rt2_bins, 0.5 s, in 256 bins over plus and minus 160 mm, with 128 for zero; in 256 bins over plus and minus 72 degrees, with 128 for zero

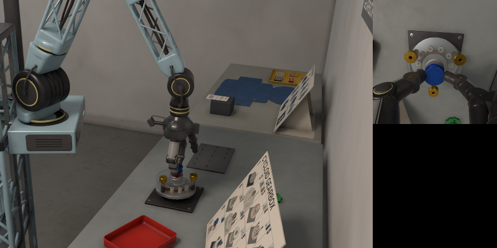R 496 -148 121, 0 0 -100, 38 92 0, 29, tips 0 -28 175, 30 117 163, 0 24 177, -30 117 163. Camera 334 -1448 792, 13 92 -37, 99 -12 5

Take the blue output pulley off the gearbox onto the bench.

0 121 180 136 128 128 128 231 128 128 128 128 118 134 128 128 128 128 118 134
